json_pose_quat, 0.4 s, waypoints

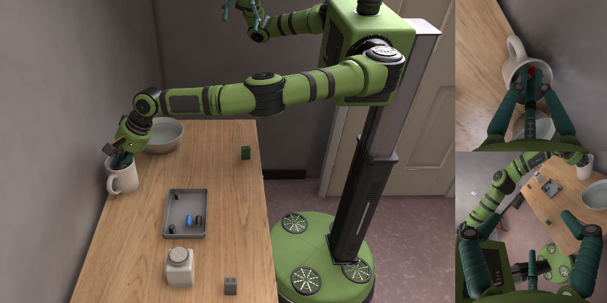R 393 -48 376, 12 88 -45, 98 -19 -11, 102. L 747 271 83, 50 4 -86, 86 1 50, 16. Camera 447 985 715, 0 -77 -63, -100 1 0
{"right": {"position": [0.393, -0.048, 0.376], "rotation": [0.367, -0.675, -0.520, -0.373], "gripper": 0.102}, "left": {"position": [0.747, 0.271, 0.083], "rotation": [0.171, 0.674, 0.691, 0.196], "gripper": 0.016}}

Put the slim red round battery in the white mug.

{"left": {"rotation": [0.170, 0.674, 0.691, 0.196], "gripper": 0.030}}
